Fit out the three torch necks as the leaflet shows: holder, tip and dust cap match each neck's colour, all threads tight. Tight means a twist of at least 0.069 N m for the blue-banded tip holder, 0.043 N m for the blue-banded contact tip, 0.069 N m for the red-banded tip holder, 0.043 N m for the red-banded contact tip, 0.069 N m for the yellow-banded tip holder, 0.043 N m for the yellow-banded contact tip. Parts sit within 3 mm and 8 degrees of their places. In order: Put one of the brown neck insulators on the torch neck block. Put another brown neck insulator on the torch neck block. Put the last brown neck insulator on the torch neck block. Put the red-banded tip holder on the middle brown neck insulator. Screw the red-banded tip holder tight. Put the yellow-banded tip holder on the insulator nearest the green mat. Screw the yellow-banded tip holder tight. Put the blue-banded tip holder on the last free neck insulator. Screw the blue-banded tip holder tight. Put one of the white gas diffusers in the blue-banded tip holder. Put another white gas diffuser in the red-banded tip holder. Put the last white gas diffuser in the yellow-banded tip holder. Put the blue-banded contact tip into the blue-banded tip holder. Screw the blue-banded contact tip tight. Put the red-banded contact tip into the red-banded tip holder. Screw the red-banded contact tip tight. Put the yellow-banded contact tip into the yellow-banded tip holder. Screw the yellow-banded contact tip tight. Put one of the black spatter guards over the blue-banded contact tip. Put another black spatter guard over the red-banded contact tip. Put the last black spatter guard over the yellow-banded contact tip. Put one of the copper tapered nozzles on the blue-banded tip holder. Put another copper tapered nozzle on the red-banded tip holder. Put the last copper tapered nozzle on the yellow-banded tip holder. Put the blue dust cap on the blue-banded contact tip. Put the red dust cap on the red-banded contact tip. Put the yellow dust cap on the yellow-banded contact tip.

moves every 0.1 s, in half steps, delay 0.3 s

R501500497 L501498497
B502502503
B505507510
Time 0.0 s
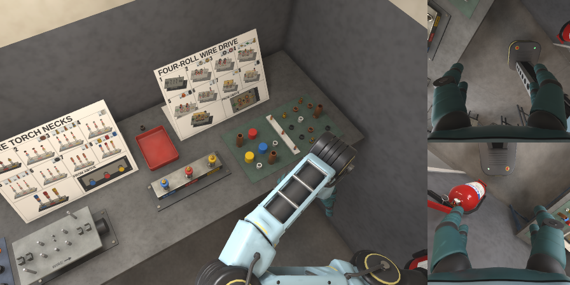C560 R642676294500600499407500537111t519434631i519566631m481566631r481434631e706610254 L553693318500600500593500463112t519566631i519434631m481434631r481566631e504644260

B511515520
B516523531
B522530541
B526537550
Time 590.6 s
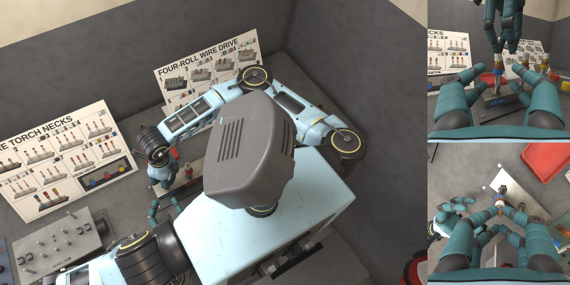C560 R459732349499600501539500592002t518493630i519512631m481506630r481496630e526670386 L458746334490478597599500511042t519529631i519470632m481471631r481529631e412705266

hold
Ri499467479
hold
Ri499467479
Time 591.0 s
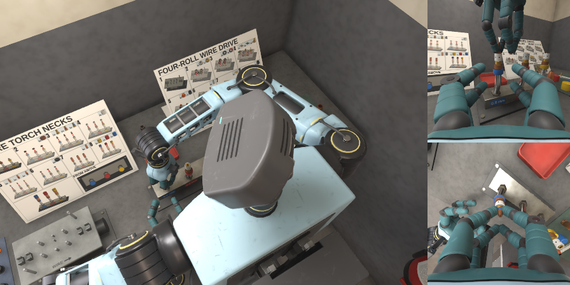C560 R459732348499600501544500590002t518493630i519512631m481506630r481496630e526670386 L458746334490478597599500511042t519529631i519470632m481471631r481529631e412705265

Ri499467479
Ri499467479
Ri499467479
Ri499467478
Ri499467478
Ri499467478
Ri499467479
Ri498467479
Ri498467479
R504498498i498467479
Ri498467478
Ri498467479
Ri498467479
Rt501515493i499475487m500478487r500522487
Rt500504498i500492497m500493497r500507497
Rt500499500i500501500m500501500r500499500
Rt500497500i500503500m500503500r500497500
Rt500495500i500505500m500506500r500494500
Rt500491500i500508500m500508500r500490500
Rm500508500r500490500
Rt500496500i500501500
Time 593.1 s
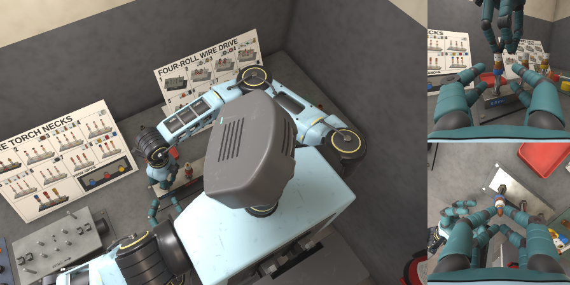C560 R459732348499600501544500590009t518489631i519515631m481509631r481493631e526670386 L458746334490478597599500511042t519529631i519470632m481471631r481529631e412705265

Ri500498500
hold
Ri500498500
hold
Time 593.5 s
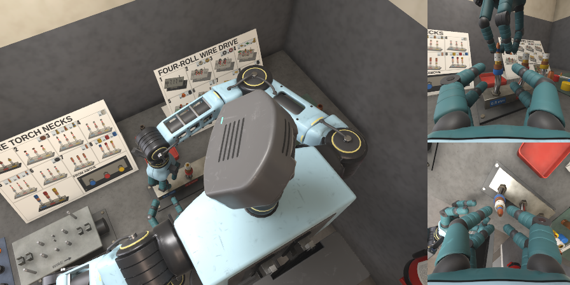C560 R459732348499600501545500590021t518483631i519520631m481517631r481483631e526670386 L458746334490478597599500511042t519529631i519470632m481471631r481529631e412705266

hold
R504492500
R504482500
R504464500
R507448501
R522438510
R545438522
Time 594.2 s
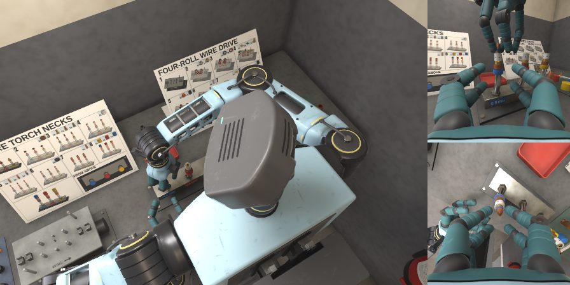C560 R460730349499600501545500590018t518483631i519518631m481517631r481483631e526669386 L458746334490478597599500511042t519529631i519470632m481471631r481529631e412705265

R574452539500502500500
R598472553499504498500
R612490562499506498500
R619498566499506498500
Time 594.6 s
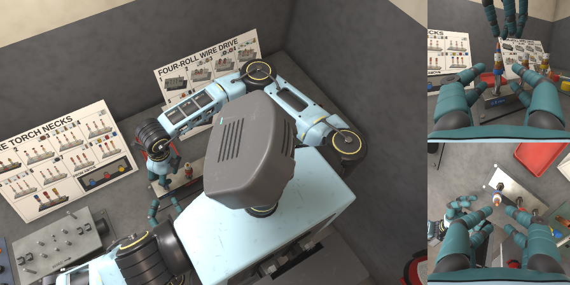C560 R463722350499600501544500590018t518483631i519518631m481517631r481483631e531664390 L458746334490478597599500511042t519529631i519470632m481471631r481529631e412705266

R621500567499506498500
R621500567499506498500i500498500
R623502566499506498500i500499500
R623502566499508498500
